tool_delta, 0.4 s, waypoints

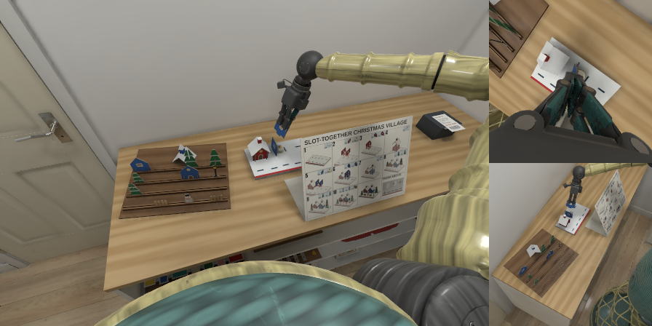R 154 561 707, -24 97 -2, 82 21 54, 2. Base. Head -24 49. Camera 740, 0 75 66, 100 0 0

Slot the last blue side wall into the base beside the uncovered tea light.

R483555552505502527498 B500500500
